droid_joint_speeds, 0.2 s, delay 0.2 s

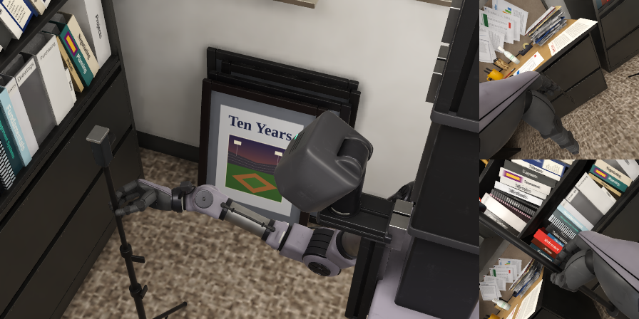R joints 26 8 78 62 -26 37, 730 -217 871, 55 83 -3, 83 -55 0, 13, tips 14 33 124, 22 61 126, 5 61 126, -12 61 122, -30 54 110. L joints 24 25 91 25 -78 0, 593 425 793, 0 0 -100, -100 0 0, 96, tips 15 12 123, 26 -105 124, 5 -106 125, -16 -106 122, -40 -102 103. Torso joints 414. Camera 80 612 2168, 24 -62 -75, -94 -35 -1

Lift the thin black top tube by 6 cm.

[0.00, 0.00, 0.00, 0.00, 0.00, 0.00, 0.65, 0.001, -0.022, 0.000, 0.001, 0.028, -0.001, 0.000, 0.026, -0.002, -0.001, 0.018, 0.003, -0.008, 0.050, 0.000, 0.01, 0.00, 0.00, 0.00, 0.00, 0.00, 0.00, 0.000, 0.000, 0.000, 0.000, 0.000, 0.000, 0.000, 0.000, 0.000, 0.000, 0.000, 0.000, 0.000, 0.000, 0.000, 0.000]
